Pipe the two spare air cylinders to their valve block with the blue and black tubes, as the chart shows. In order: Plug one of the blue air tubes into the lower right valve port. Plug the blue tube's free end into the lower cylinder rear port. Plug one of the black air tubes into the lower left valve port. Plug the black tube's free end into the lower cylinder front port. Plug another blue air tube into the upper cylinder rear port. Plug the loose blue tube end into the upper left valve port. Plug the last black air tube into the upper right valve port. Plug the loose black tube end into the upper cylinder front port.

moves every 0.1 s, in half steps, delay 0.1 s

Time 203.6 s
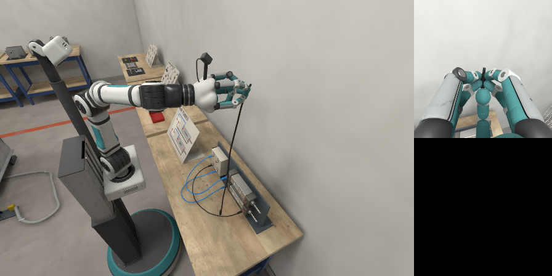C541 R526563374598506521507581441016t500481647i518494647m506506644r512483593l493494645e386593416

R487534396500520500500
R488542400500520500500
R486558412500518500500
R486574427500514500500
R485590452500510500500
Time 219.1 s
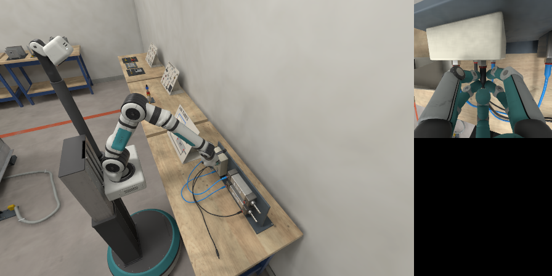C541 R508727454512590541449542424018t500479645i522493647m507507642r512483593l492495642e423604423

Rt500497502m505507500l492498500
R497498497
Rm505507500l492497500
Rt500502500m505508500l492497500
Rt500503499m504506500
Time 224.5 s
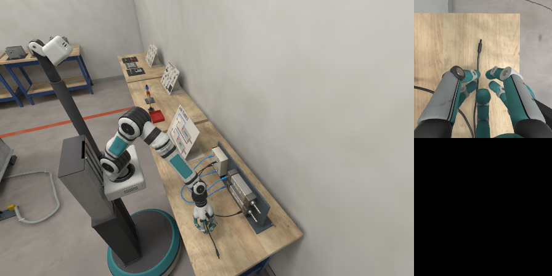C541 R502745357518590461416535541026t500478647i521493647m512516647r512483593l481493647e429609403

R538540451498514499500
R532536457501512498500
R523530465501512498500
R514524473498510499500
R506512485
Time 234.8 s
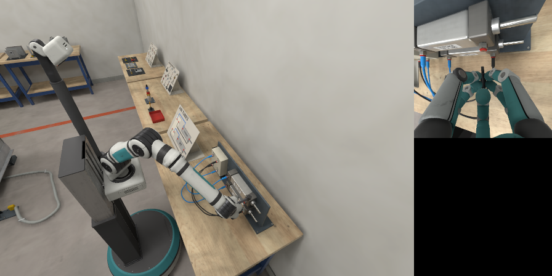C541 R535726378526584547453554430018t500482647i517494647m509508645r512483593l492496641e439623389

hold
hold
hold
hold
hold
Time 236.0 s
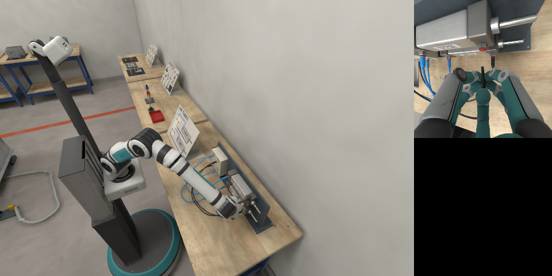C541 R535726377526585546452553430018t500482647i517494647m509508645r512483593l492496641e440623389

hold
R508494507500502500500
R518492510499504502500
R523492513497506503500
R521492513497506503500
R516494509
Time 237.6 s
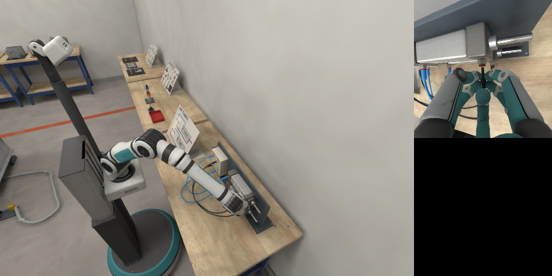C541 R542725380526586544448551431018t500482647i517494647m508509645r512483593l492497641e443626391

R489496497
hold
hold
hold
hold
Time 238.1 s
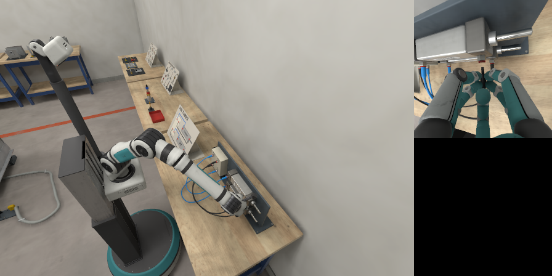C541 R541725380526586544448551431018t500482647i517494647m508509645r512483593l492497641e442625391

R496496501
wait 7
R499498504
R501500504500498500500
R505500506
R508498507
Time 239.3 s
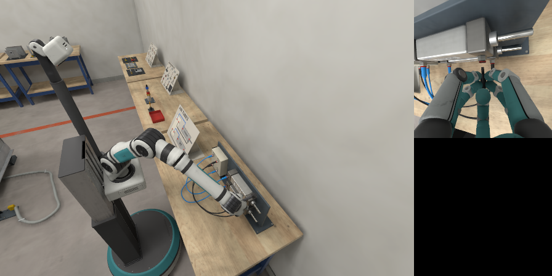C541 R541725380525586544449551431018t500482647i517494647m508509645r512483593l492497641e442625391

R510496507
R508496507
R503498505
hold
hold
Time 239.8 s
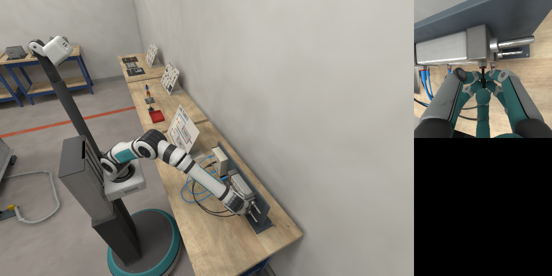C541 R543725381525586545449551431018t500482647i517495647m508509645r512483593l492497641e444627391

R502496501
R504494501
R505494504
R505494504
R505496504
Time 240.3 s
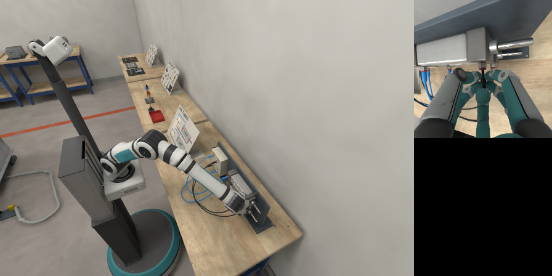C541 R544725381525586545449551431019t500482647i517494647m507511645r512483593l491498641e444627391

hold
hold
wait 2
Rt500496500i504499500m505507500l492497500
hold
hold
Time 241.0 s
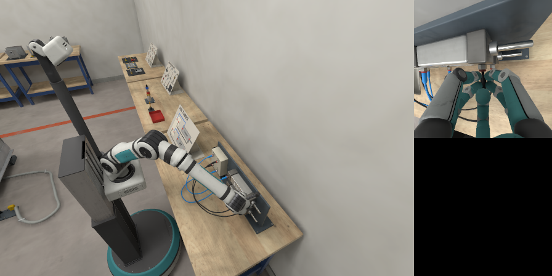C541 R545725382525586545449551431020t500481647i518494647m508511645r512483593l490498641e445628391

Rt500496500m504504500l491497500
Rt500495501m501500500l494498501
Rm499499500l497499501
Rt500499501m498498501l502500503
Rt500501500l505501501
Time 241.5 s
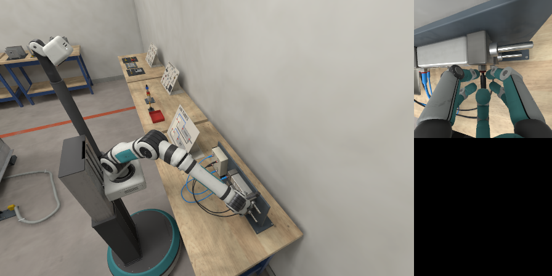C541 R545725382525586545449551431028t500476646i521493647m512517645r512483593l480494641e445628391

Rt500502500m499499501l505501501
Rl502500502
Rl500500503
Rl499500503
hold
R494498500
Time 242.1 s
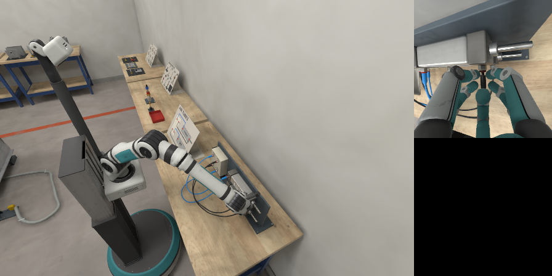C541 R545725382525586545449551431025t500478647i521493647m511515646r512483593l483494646e444628391

R488502498
R483506495
R481506492499500502500
R483504495
R488502498
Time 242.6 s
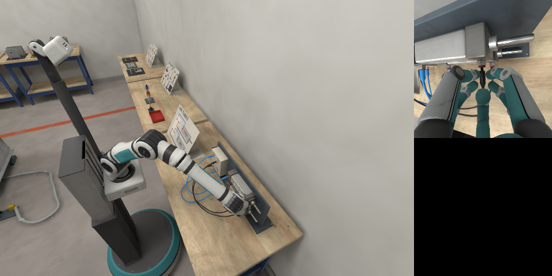C541 R542726380525586544449551431025t500477647i521493647m511515646r512483593l483495647e444627391

hold
hold
Rm498496500l504501500
Rm491488493l515505492
Rm490486490l516505490
Rm490487490l516505490
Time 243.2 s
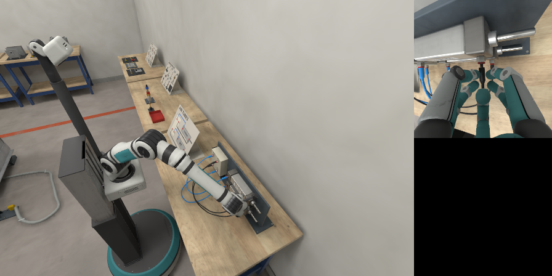C541 R541727380524586544448550431020t500477647i521493647m506509643r512483593l490497644e443626391

Rm491487489l515505489
Rm490488489l515506489
hold
hold
hold
R502494501
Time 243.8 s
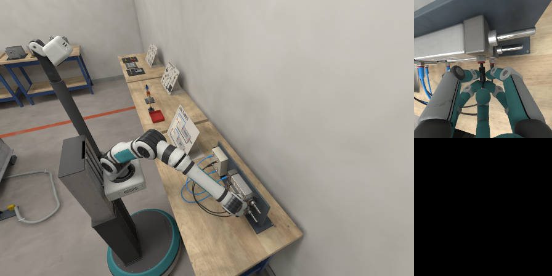C541 R541727380524586544448550431019t500477647i521493647m506507642r512483593l492496642e443626390

R504492501
R508492502
R513494506
R516496509
R518496510
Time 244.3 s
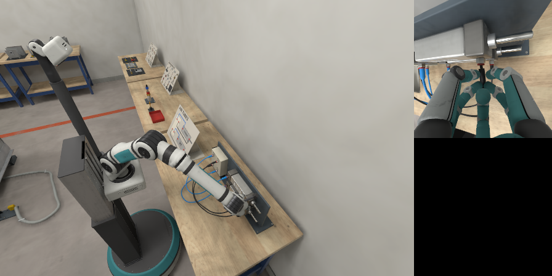C541 R543726380524586544448550431020t500477647i521493647m504510642r512483593l490499643e444628390

R518496510l517502489
R519496512m494484489
R519496512m493484489l517501489
R522496511
R518498510
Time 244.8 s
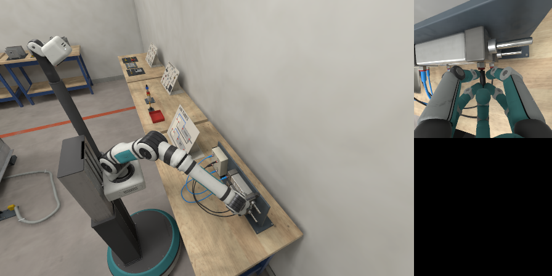C541 R544725381524586544448550430021t500477647i521493647m503512643r512483593l489502643e445629391

hold
hold
R507500506
R501502502t500500499
R498502501
R496502501t500499500l517502489
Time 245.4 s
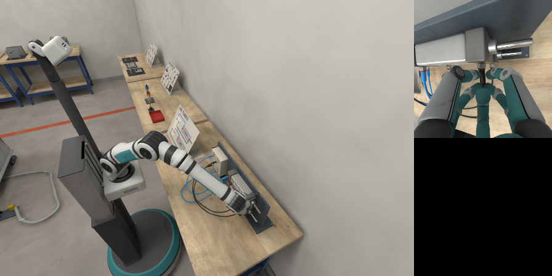C541 R544725381524586544448550430020t500478646i521493647m503511643r512483593l489501643e445628391

R492500500t500499501m492486489l516504489
R490500499
hold
R496498499
Rl513508490
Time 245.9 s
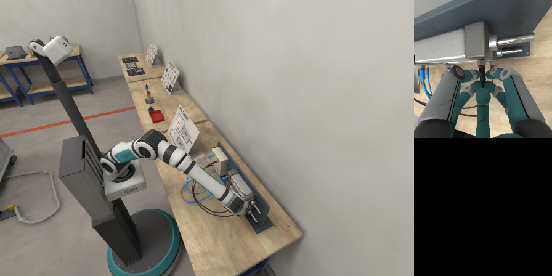C541 R543726381524586544448550431019t500477647i521493647m506507642r512483593l492496642e444627391

hold
Rm502503499l497500499
Rm505507500l492497500
hold
Rm505507500l492497500
Rt500502499m505507500l491497500
Rt500504498
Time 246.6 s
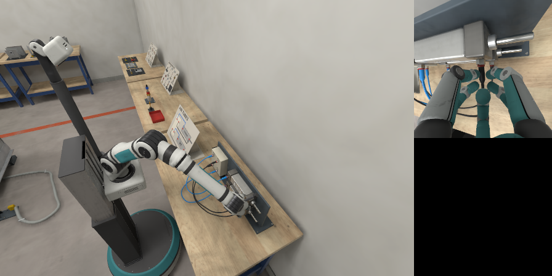C541 R543726380524586544448550431025t500477647i521493647m511514641r512483593l484493642e444627391

Rt500505498m502503501l496499501
Rt500505498
hold
Rt500503499
Rt500501500
Rt500499500
Rt500497501
R496494499t500496501
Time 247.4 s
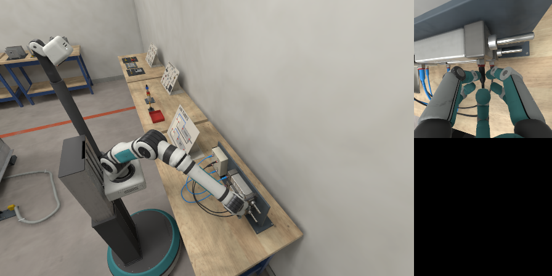C541 R542726380524586544448550431027t500479646i521493647m514518642r512483593l478492642e444627391

R493472488t500496501
R491446474
R484424464t500500501m499499502l501501502
R474414461t500501500m497498502l503502502
R461410461t500502500m497497502
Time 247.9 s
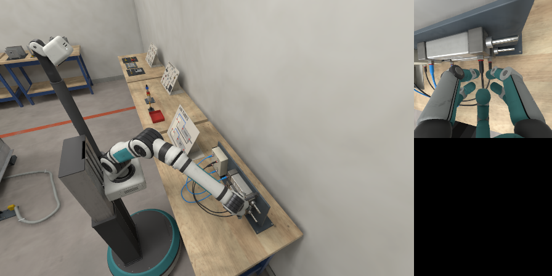C541 R540714374525586544448550431029t500476647i521493647m514518643r512483593l479492644e441624390

R452410465m498499502l502501502
R445414467m500500502
R443418473l500500502
R446426478m500500501
R449436483
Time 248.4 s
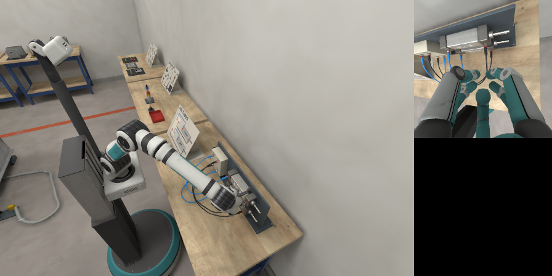C541 R528692365525586544448550431027t500477647i521493647m512517646r512483593l480493646e429614390

R456450487
R465462490
R480478496
hold
hold
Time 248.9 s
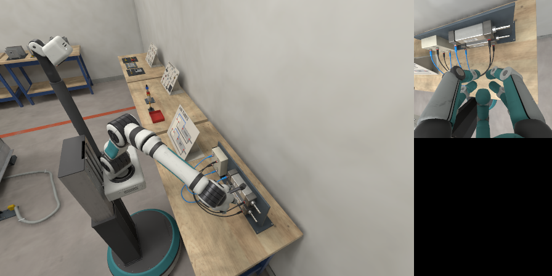C541 R519682362525586544448550431027t500477647i521493647m512517646r512483593l481493647e421608391

hold
hold
hold
hold
hold
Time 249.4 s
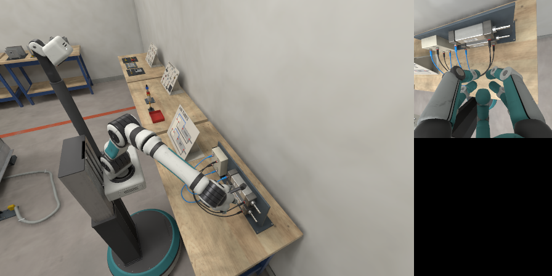C541 R519682362524586544448550431027t500477647i521493647m512517646r512483593l481493647e422608391

hold
hold
hold
hold
hold
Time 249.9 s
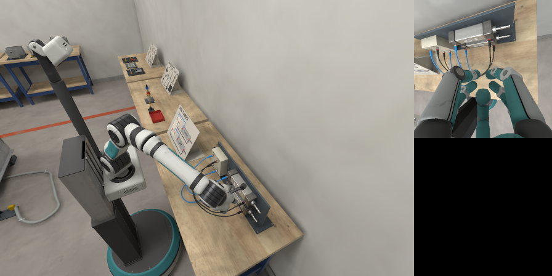C541 R519682362524586544448550431027t500477647i521493647m512517646r512483593l481493647e422608391

done
